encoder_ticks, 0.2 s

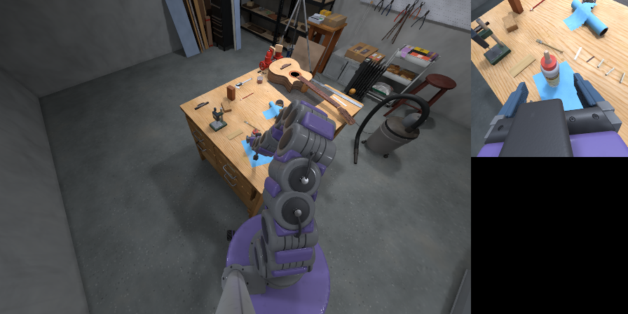R joints -2 17 15 31 -3 -16 -25, 649 -34 1085, 77 -5 -64, -5 -100 1, 94. Torso joints 317. Base. Head -4 58. Camera 44 135 1851, 53 -4 -85, -7 -100 0
2021,2244,2220,2403,2015,1868,1769,94,317,0,0,2048,2003,2708

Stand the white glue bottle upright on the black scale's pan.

2011,2253,2225,2396,2003,1870,1776,94,317,0,0,2048,2003,2708
